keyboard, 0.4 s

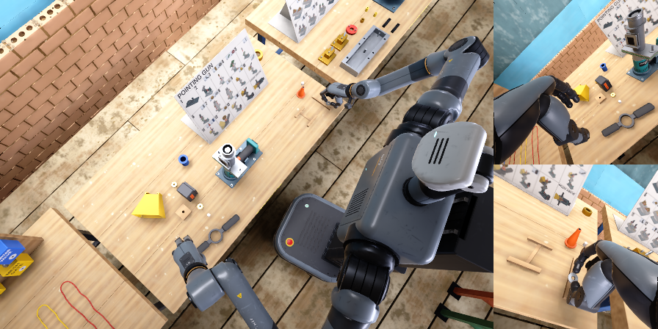R 377 1251 682, -8 99 -10, -66 2 75, 7, tips 17 29 108, 25 59 109, 6 44 66, -13 41 59. L -158 968 13, 0 100 0, 67 0 -74, 54, tips 17 -12 123, 27 -82 125, 6 -82 125, -13 -41 67. Base. Camera 1302, 0 96 29, 100 0 0

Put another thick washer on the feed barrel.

R> a68 r51 s28 i1 q11 x7 L> x1
